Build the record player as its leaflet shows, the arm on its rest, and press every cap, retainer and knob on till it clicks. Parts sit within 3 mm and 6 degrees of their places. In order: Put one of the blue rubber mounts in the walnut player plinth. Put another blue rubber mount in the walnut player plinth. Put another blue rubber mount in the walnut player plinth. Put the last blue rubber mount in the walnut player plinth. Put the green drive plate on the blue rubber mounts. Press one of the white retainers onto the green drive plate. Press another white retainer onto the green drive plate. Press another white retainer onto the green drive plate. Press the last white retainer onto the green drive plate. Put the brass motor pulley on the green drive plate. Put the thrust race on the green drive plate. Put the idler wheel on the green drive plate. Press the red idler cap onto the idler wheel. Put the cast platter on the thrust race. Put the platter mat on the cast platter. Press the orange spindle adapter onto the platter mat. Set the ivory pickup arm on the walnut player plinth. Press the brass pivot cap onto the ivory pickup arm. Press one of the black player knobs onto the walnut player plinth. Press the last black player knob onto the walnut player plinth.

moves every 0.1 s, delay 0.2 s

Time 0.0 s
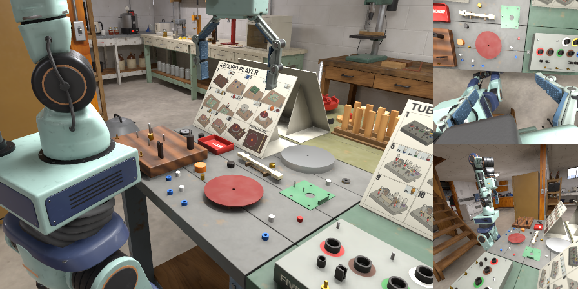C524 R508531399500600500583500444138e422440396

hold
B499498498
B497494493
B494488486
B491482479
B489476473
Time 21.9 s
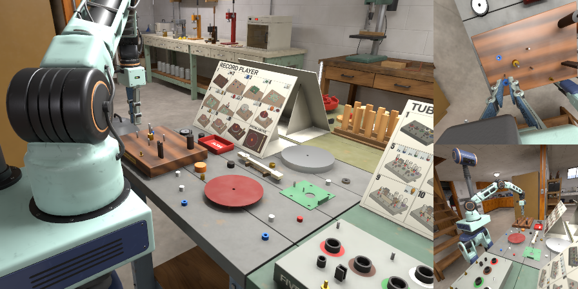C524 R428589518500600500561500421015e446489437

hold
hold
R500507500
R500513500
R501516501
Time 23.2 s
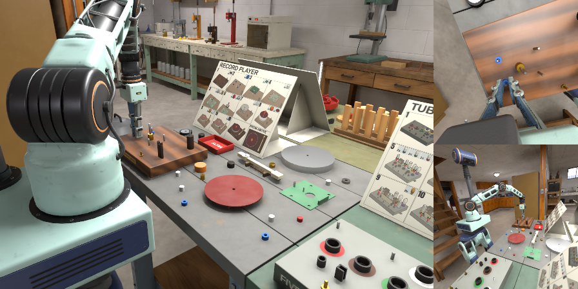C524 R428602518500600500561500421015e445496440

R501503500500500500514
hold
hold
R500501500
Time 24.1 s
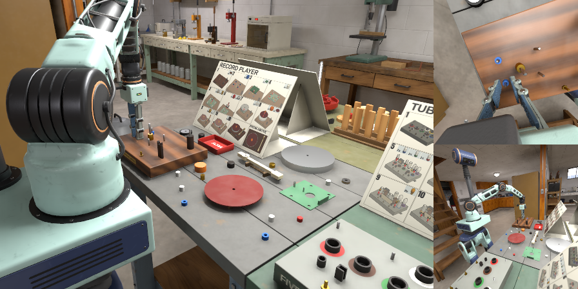C524 R428603518500600501561500421028e445496440

R506469488
R512467477
R517472466
R522479458e518459471
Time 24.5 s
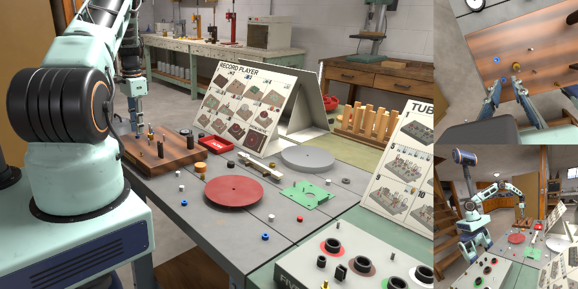C524 R429595516500600501561500421029e447489437

R524486455e518464470
R524492455e515469470
R524496454
R525498454
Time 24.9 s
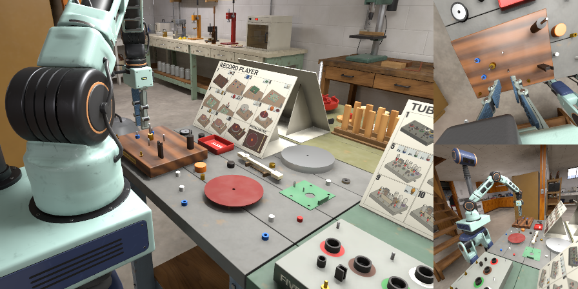C524 R438585499500600501561501421029e454471424

R526501453
R525503453
R525505453
R524507455
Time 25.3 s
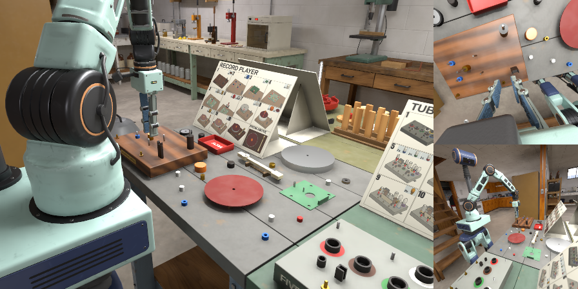C524 R449585479500600501561501421029e459459411

R524509454
R524510455
R524512454
R523514456
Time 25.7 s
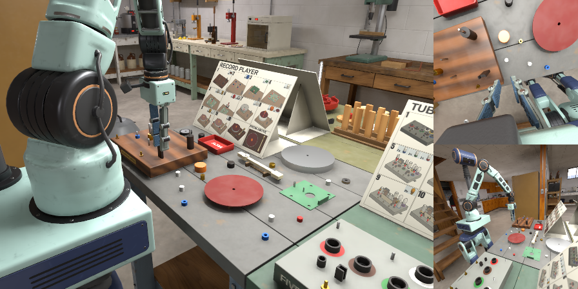C524 R459587461500600501561501421029e462452400

R523517457
R522520460
R519523464
R514522472
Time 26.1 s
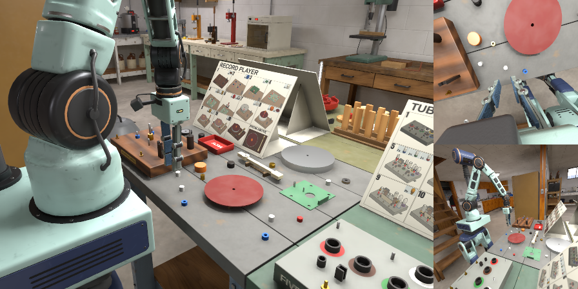C524 R471594439500600501561501421029e466450393

R509516483
R504509492
hold
hold
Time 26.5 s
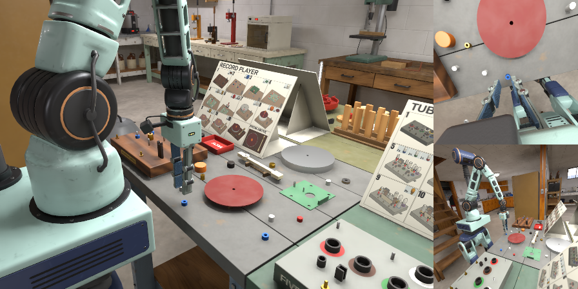C524 R478603427500600501561501421029e471452394

R500500500
hold
hold
hold
R501504500
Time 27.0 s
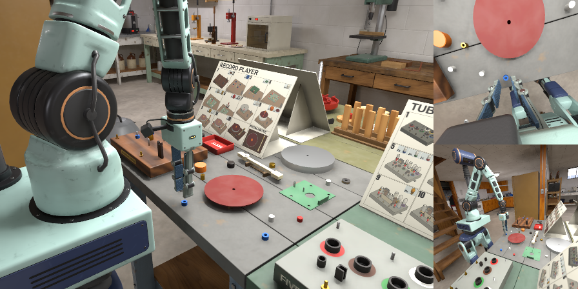C524 R478604426500600500561500421029e471452395

R501509500
R500514500
R500517500
R500515500
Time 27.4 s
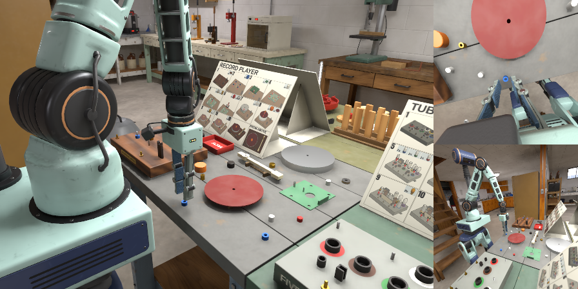C524 R478606426500600500561500421029e472454397

R500511500
R500505500
hold
hold
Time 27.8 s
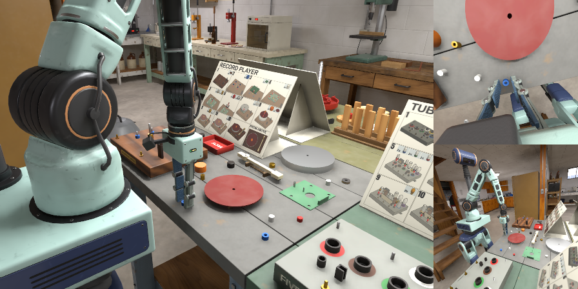C524 R478613426500600500561500421029e473458403

R500500500500500500497
hold
R500500500500500500471
hold
hold
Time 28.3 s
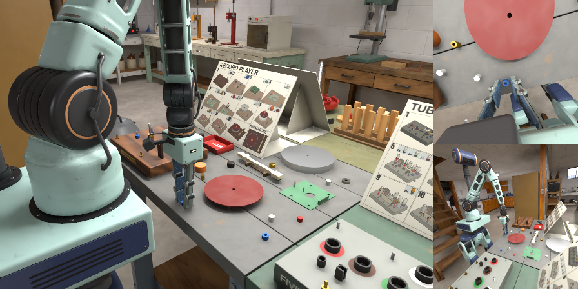C524 R478613426500600500561500421024e473458404

hold
hold
hold
R500493501
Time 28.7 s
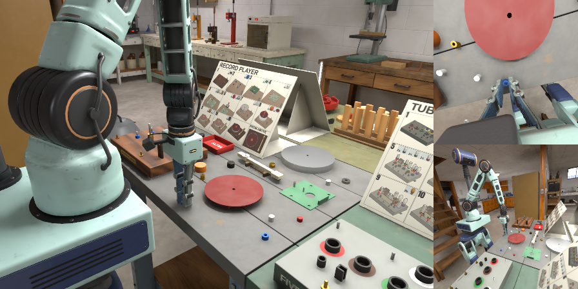C524 R478613426500600500561500421014e473458404

R499485503
R496478514
R492474528
R489473540e492493493
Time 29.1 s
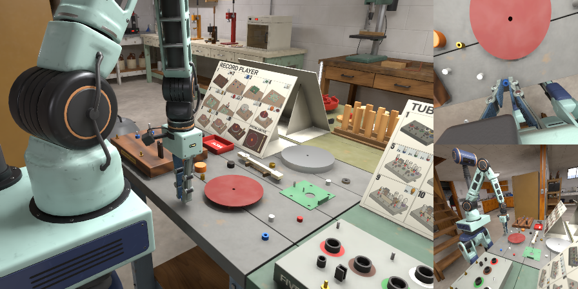C524 R478608427500600500561500421014e472456401

R487476544e494498501
R487478547e494502507
R486481548e494505511
R486482549e495507515
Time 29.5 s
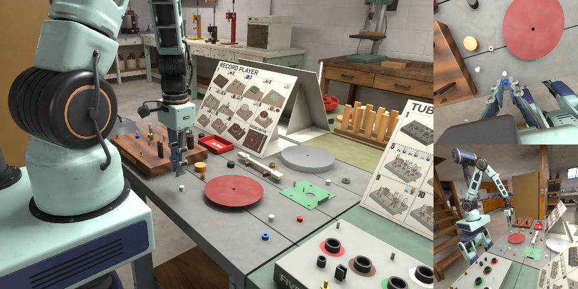C524 R474598442500600500561500421014e468453398

R486483550e495509518
R486486549e496512520
R486487550e496514522
R486489551e496517524
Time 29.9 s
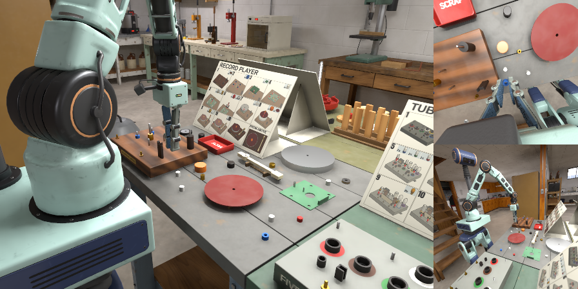C524 R467589464500600500561500421014e466456404

R486491551e495520526
R486495551e494523528
R486499551e494527530
R486505549
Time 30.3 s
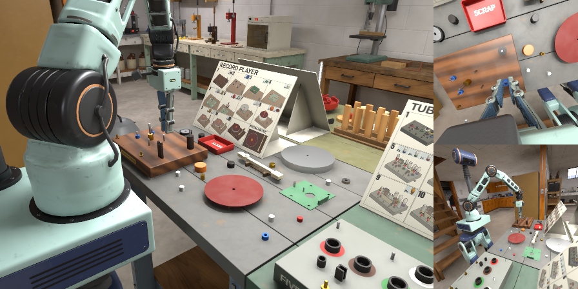C524 R460584488500600499561500421014e464464415

R489511542
R493513528
R496512515
R499507506
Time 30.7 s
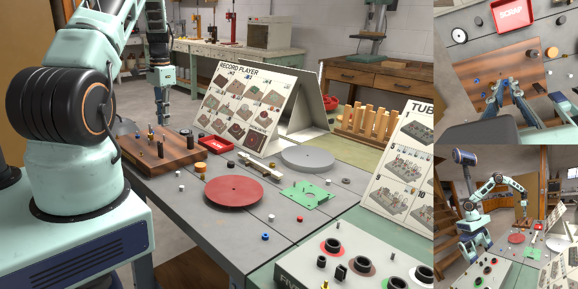C524 R454587508500600499561499421014e460477429

hold
hold
hold
hold
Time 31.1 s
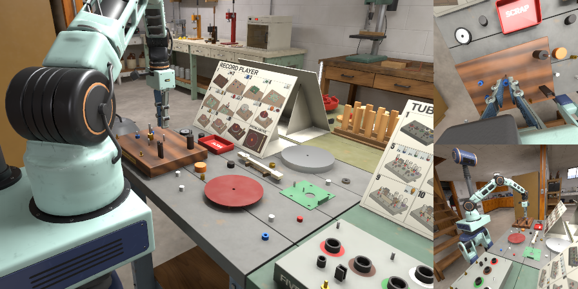C524 R453589510500600500561500421014e459481432

R500506500
R500513500
R500516500
R500516500
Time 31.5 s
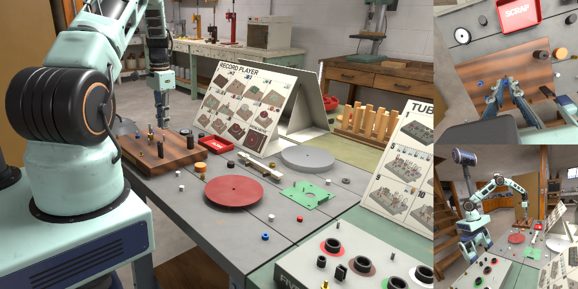C524 R453591510500600500561500421014e460482432

R500517500
R500518500
R500517499
R500512500
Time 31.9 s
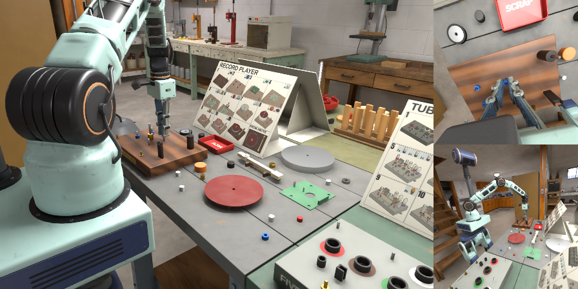C524 R453597511500600500561500421014e460485434

R500506500
hold
hold
R500502500500500500514
hold
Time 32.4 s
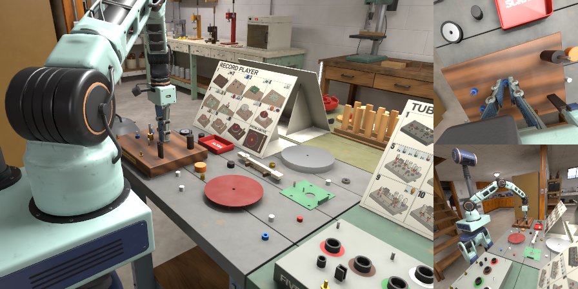C524 R453602510500600500561500421014e460488435

hold
hold
R501497499
R501491499
